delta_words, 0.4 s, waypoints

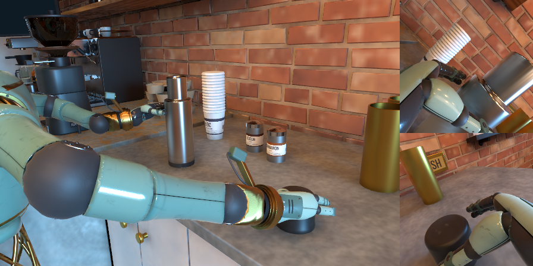R 164 291 505, 24 50 83, 96 0 -27, 81, tips 13 -10 103, 18 89 104, 3 90 105. L -89 184 863, 93 -8 -35, -35 0 -94, 81, tips 13 10 103, 18 -89 104, 3 -89 105. Camera 1333, -1 29 96, 100 4 0

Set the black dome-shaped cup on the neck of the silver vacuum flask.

R right 5 down 13 away 24 tipaway 0t500500500i500500500m500500500 L right 26 up 3 near 11 tipaway 0
